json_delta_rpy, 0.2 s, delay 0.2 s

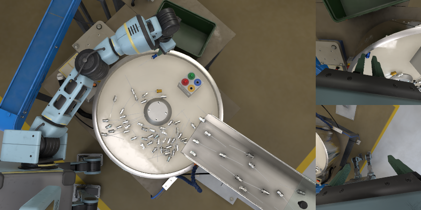R 395 -176 283, 0 0 -100, 0 -100 0, 110. L 484 667 54, -16 -12 -98, 62 -78 0, 20. Base. Camera 498 290 1042, 0 14 -99, 100 5 0

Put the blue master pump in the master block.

{"left": {"position": {"x": -14.7, "y": -10.8, "z": -5.3}, "rotation": {"roll": 0.1, "pitch": 0.0, "yaw": -0.9}, "grip": 0.12}}
